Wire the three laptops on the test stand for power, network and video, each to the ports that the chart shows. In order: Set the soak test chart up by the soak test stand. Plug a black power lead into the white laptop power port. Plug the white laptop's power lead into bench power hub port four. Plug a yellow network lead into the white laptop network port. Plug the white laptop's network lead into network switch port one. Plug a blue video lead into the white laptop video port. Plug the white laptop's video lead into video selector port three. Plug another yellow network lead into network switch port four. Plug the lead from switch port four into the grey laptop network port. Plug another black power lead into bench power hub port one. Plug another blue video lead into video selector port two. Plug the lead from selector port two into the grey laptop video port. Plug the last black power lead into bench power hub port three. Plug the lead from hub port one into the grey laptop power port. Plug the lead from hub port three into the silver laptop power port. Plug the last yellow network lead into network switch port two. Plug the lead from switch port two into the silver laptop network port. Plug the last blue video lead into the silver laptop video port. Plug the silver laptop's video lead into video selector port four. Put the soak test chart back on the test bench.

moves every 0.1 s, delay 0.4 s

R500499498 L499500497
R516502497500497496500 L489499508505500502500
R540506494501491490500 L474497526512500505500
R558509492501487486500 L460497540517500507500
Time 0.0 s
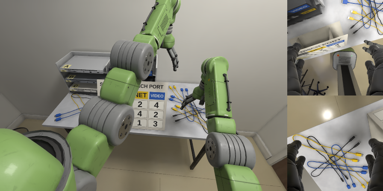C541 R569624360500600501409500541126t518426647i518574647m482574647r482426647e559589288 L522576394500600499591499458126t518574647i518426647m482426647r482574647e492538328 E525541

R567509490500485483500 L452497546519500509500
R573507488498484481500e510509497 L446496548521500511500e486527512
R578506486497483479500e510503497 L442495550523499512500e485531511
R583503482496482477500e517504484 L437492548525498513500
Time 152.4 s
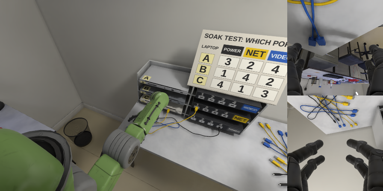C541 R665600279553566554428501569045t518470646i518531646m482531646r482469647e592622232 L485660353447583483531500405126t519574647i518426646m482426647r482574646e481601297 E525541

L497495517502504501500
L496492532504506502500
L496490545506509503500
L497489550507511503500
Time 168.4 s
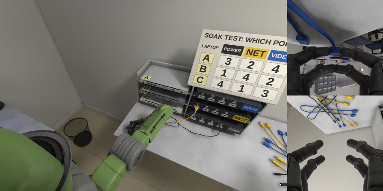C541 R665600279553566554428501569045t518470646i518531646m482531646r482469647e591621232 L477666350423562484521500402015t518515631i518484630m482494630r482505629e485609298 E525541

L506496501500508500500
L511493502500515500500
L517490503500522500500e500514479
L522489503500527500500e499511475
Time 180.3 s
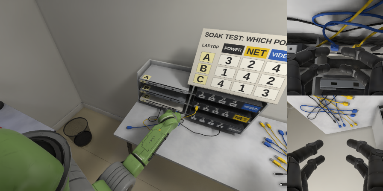C541 R665598279553566554428501569045t518470646i518531646m482531646r482469647e591620232 L551656383537559572411500546018t519517631i518483630m482483631r482517631e476624278 E525541

hold
hold
L496501503t500503500i500497500m500497500r500503500
L493504507501499500500
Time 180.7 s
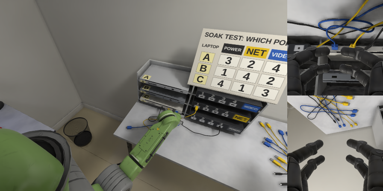C541 R666599279553566554428501569045t518470646i518531646m482531646r482469647e591620232 L547652376534566567411499546017t519517631i518483630m482483631r482517631e474622276 E525541

L489507513501498499500
L486508518501498499500
L484510520502498499500
L485510518502498499500
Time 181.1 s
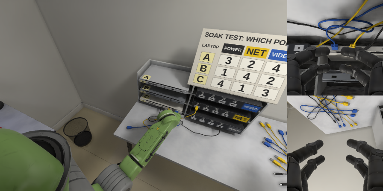C541 R665599279553566554428501569045t518470646i518531646m482531646r482469647e591620232 L547652376534567566411500546018t519517631i518483630m482483631r482517631e474622277 E525541

L488508513
L492504508501499500500
L496502503
hold
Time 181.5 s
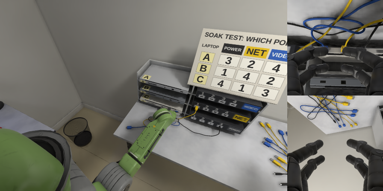C541 R665599279553566554428501569045t518470646i518531646m482531646r482469647e591620232 L542656383533565569410500543023t519519631i518480630m482480631r482520631e474624279 E525541

hold
hold
hold
L501501504502500499500
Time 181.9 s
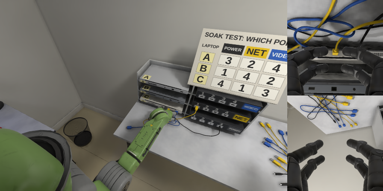C541 R665599279553566554428501569045t518470646i518531646m482531646r482469647e591620232 L538658388532564570409500542023t519519631i518480630m482480631r482520631e473624280 E525541

L503503508503500498500
L505505513505500498500
L507506516506500497500
L506506514505500497500
L504504509504500498500
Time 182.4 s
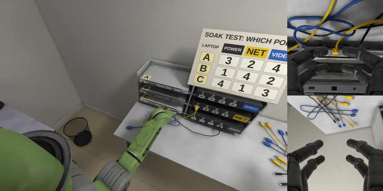C541 R665599279553566554428501569045t518470646i518531646m482531646r482469647e591620232 L539658388532563570409499542023t519519631i518480630m482480631r482520631e474625280 E525541

L502502504
hold
hold
hold
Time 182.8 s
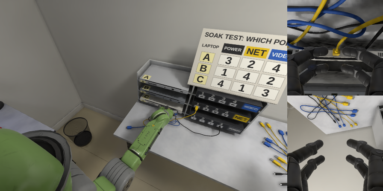C541 R665599279553566554428501569045t518470646i518531646m482531646r482469647e591620232 L542661394534557575409500542023t519519631i518480630m482480631r482520631e476626283 E525541

L498500500t500496500i500503500m500503500r500497500
L497500500t500493500i500505500m500505500r500495500
Lm500505500r500495500
L498499499i500505500m500506500r500495500
Lt500498500i500505500m500506500r500495500
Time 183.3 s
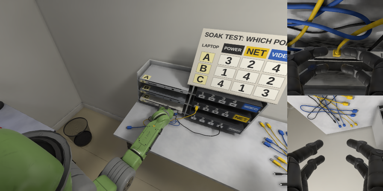C541 R665599279553566554428501569045t518470646i518531646m482531646r482469647e591620232 L542661396535556576409500542023t519519631i518480630m482480631r482520631e476627284 E525541

Lt500498500i500505500m500506500r500495500
Lt500497500i500505500m500506500r500495500
Lt500496500i500505500m500506500r500495500
Lt500496500i500505500m500506500r500495500
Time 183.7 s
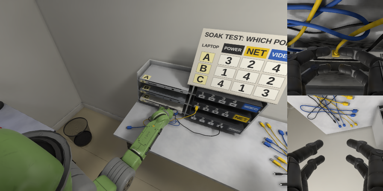C541 R665599279553566554428501569045t518470646i518531646m482531646r482469647e591620232 L542662396535556576409500542011t519513631i518485630m482486631r482514631e476627284 E525541

Lt500501500i500500499m500506500r500495500
Li500500499m500506499r500494499
Lr500493499
Lt500496498i500505498m500507495r500494496
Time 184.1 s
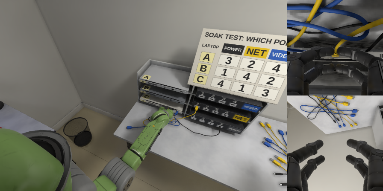C541 R665599279553566554428501569045t518470646i518531646m482531646r482469647e591620232 L542662396535556576409500542003t519510631i518491631m482493631r482508631e476627284 E525541

L499499500t500491495i500512493m500514489r500487490
L499499501t500490494i500514492m500517487r500484488
L500499503m500516489
L501498505t499491494i500515491m500517488r500484489
L502496507t499489493i500517489m500520486r500481487
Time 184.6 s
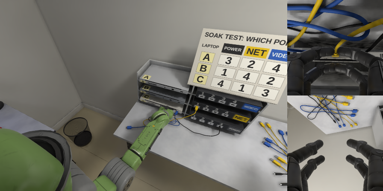C541 R665599279553566554428501569045t518470646i518531646m482531646r482469647e591620232 L542662396535556576409500542004t519511631i518491630m482495633r482507633e476627284 E525541

L502497509t500488492i500519487m500522483r500479484
L501497509t500486491i500521486m500524481r500477482
L502497508t500485491i500523484m500526478r500475479
L503497508t500484490i500525483m500528476r500473477
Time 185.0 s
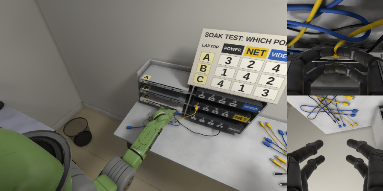C541 R666598279553566554428501569045t518470646i518531646m482531646r482469647e591620232 L542662396535556575409500542000t519508630i518492630m482496631r482506631e476627285 E525541

L503496507
L504495507
L503494507t500486492i500524485
L502493507
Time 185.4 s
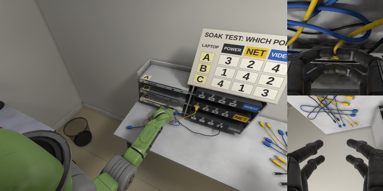C541 R666598279553566554428501569045t518470646i518531646m482531646r482469647e592620233 L543662398534557575409499542000t518507627i518492628m482496631r482506631e477626287 E525541

L501494505
L500495502
hold
hold
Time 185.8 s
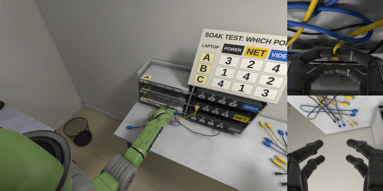C541 R666598279553566554428501569045t518470646i518531646m482531646r482469647e592620233 L543663398534557575409499542000t519506626i518493626m482497631r482506631e478626287 E525541

L500495503
hold
Lm500527476
L500496502t500492495i500516491m500519484r500481485
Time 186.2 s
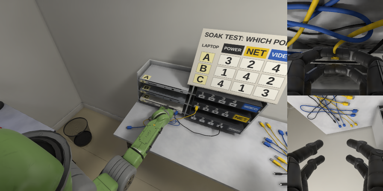C541 R666599279553566554428501569045t518470646i518531646m482531646r482469647e591620232 L543663397534556575409499542000t519506627i518494627m482497631r482506631e477627286 E525541

L499496500t500503501i500501499m500501495r500497495
Lt500511504i500490503m500487499r500510500
L499497501t500512504i500488503m500486500r500512501
Lt500511504i500487504
Lt500508503i500490503
Lt500501500i500498501
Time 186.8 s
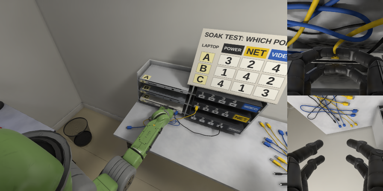C541 R666599279553566554428501569045t518470646i518531646m482531646r482469647e591620232 L543662397534556575409499542000t519508627i518493628m482496630r482506630e477627285 E525541

L499499499i500502499
L497498496t500499499
L495497491
L492495484499500500500t500499500
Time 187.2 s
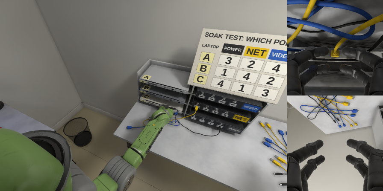C541 R665599279553566554428501569045t518470646i518531646m482531646r482469647e591620232 L543662397535556576409500542024t519520632i518480631m482483630r482517631e477626285 E525541

L489491478498500501500
L486484472495500502500
L485479468492500503500
L487481472492500504500
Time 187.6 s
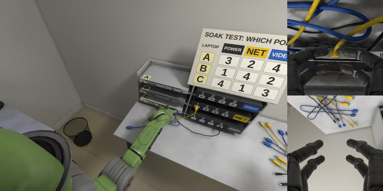C541 R665599279553566554428501569045t518470646i518531646m482531646r482469647e591620232 L542661395534556576409500542021t519519631i518482630m482482630r482518631e476627283 E525541

L489486479494500503500
L493493488
hold
hold
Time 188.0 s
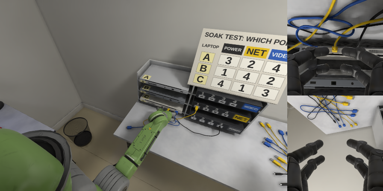C541 R665599279553566554428501569045t518470646i518531646m482531646r482469647e591620232 L536656384533562572409500542020t519518631i518482630m482482630r482518631e471625276 E525541

hold
L495499500499495500500t500503500i500497500m500497500r500503500
L490500499498489501500
L482501498497482501500r500503500
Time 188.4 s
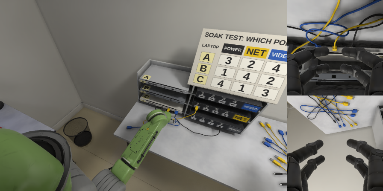C541 R666599279553566554428501569045t518470646i518531646m482531646r482469647e591620232 L534652378531566568409500542020t519518631i518482630m482482630r482518631e469624273 E525541

L476502498497475501500
L473502498496471501500i500499500
L472502498496469500500
L470502497496467500500
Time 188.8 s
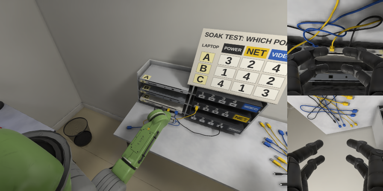C541 R666599279553566554428501569045t518470646i518531646m482531646r482469647e591620232 L532652379528567569407500537023t519520631i518481630m482481630r482519631e469623273 E525541

L470503496496467500500
L470502496496468499500
L469502496496468499500
L468502495496467498500
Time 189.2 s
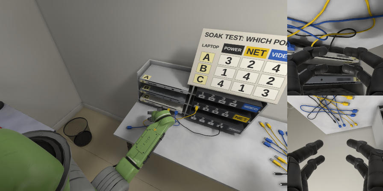C541 R666599279553566554428501569045t518470646i518531646m482531646r482469647e591620232 L522654378501571571400500501026t519521631i518479630m482479630r482522631e472621275 E525541

L469503495496467498500
L470504495496468497500
L470504495496468497500
L470503494497468497500
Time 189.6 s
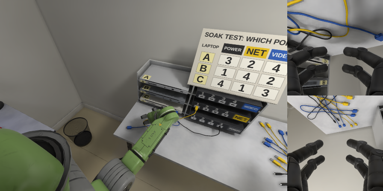C541 R665599279553566554428501569045t518470646i518531646m482531646r482469647e591620232 L508655376471575560410500456027t519521631i518478630m482479630r482522631e477618280 E525541

L471502494498468496500
L473502493499469496500
L476501493499472497500
L481501495499478497500
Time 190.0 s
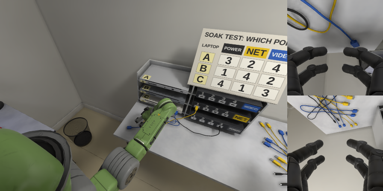C541 R665599279553566554428501569045t518470646i518531646m482531646r482469647e591620232 L494657373450579536441500419027t519521631i518478630m482479630r482522631e480613289 E525541

Re499500501 L487500497499486498500e497495510
L493500498500493499500e499499505
Le500500502
hold
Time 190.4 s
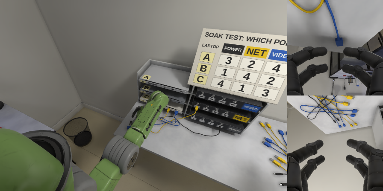C541 R665599279553566554428501569045t518470646i518531646m482531646r482469647e591620232 L481659368444582507487499401027t519521631i518478630m482479630r482522631e479607296 E525541

hold
hold
hold
L497503499500499503500
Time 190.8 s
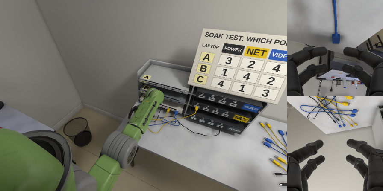C541 R665599279553566554428501569045t518470646i518531646m482531646r482469647e591620231 L478659367445584499501499400027t519521631i518478630m482479630r482522631e479605298 E525541

L494507499500499508500
L491512499500499514500
L490515500500499518500
L490517499500499517500
L492517499500499514500
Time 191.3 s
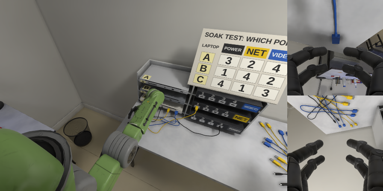C541 R665599279553566554428501569045t518470646i518531646m482531646r482469647e591620232 L477660367442582498502499400027t519521631i518478630m482479630r482522631e479606299 E525541

L494516499500500509500
L496513499
L497510498
L498507498500500500500
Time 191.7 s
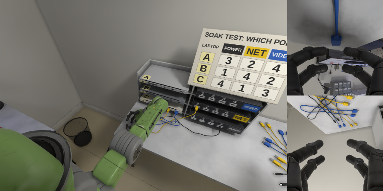C541 R665599279553566554428501569045t518470646i518531646m482531646r482469647e591620231 L473666367425566497504499400027t519521631i518478630m482479630r482522631e483609303 E525541

L499504499
hold
hold
Lt500498501i500502501m500503501r500497500
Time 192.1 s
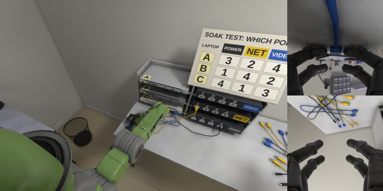C541 R665599279553566554428501569045t518470646i518531646m482531646r482469647e591620232 L472671367421561497504499400027t519521630i518478630m482479630r482522631e485611305 E525541

Lt500495500i500504500m500505500r500495499
L499504499i500505500m500505500r500495499
Li500505500m500505500r500495500
Lt500498500i500505500m500505500r500495500
Lt500498501i500504501m500505500
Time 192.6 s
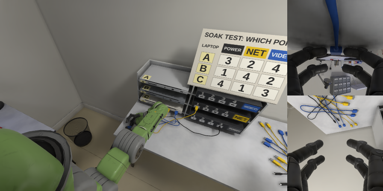C541 R665599279553566554428501569045t518470646i518531646m482531646r482469647e591620232 L472671367421561497504499400027t519521630i518478630m482479631r482521631e485611305 E525541

Lt500500501i500501501m500505500r500495500
Lt500502500i500499500m500505500r500495500
Lt500502500m500505500r500495500
Lm500505500r500495500
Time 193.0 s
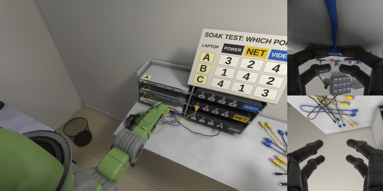C541 R665599279553566554428501569045t518470646i518531646m482531646r482469647e591620232 L472671368421561497504500400019t518517630i518482630m482486631r482515631e485611305 E525541

Li500499501m500504500r500495500
Lt500497500i500503500m500504498r500497498
Lt500492497i500511495m500510492r500490492
Lt500488494i500518490m500517486r500484487
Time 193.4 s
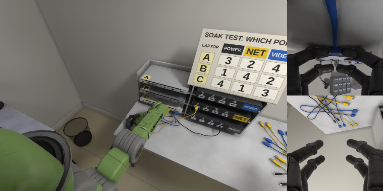C541 R665599279553566554428501569045t518470646i518531646m482531646r482469647e591620232 L472671368421561497504500400018t518517630i518482630m482491631r482510630e485611305 E525541

Lt500488494i500518490m500517487r500483488
L499500499t500487494i500519490m500518488r500483489
L499496499e499502499
L498491499e498502497
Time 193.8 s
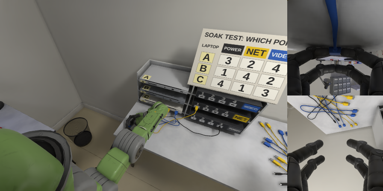C541 R665599279553566554428501569045t518470646i518531646m482531646r482469647e591620232 L472671367421561497504500400015t518515629i518484629m482495629r482506629e485611305 E525541

L498486499t500491496i500515493m500513492r500487493e498501497
L498485498t500495498i500510496m500508496r500492496e499499498
L498486499e499499499
L499491500t500495497e500499501
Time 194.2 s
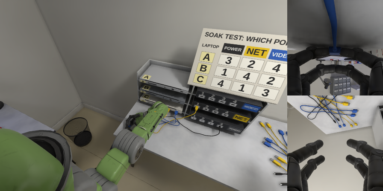C541 R665598279553566554428501569045t518470646i518531646m482531646r482469647e591620232 L472670367421561496504499400014t518514630i518484630m482495629r482506629e485611304 E525541

Le501499502
hold
hold
L505497497500503500500
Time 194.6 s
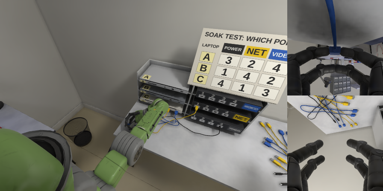C541 R665598279553566554428501570045t518470646i518531646m482531646r482469647e591620232 L471664367421561497504499400015t518515630i518484630m482495630r482506629e484612303 E525541

L514493495500508500500
L527488493500514500500
L538484491500519499500
L544480491500523499500
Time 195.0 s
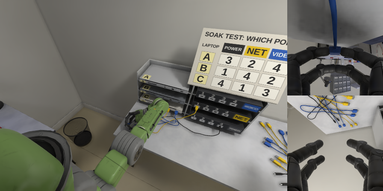C541 R665598279553566554428501569045t518470646i518531646m482531646r482469647e591620231 L472663367421561497503499400015t518515630i518484630m482495630r482506629e484611303 E525541

L546477491500524500500t500493495i500511494m500510493r500490494
L547477490500525500500t500491495i500513494m500512492r500488493
L548478489500525500500t500490494i500515492m500514490r500486491
L547478490500525500500t500489494i500517491m500516489r500485490
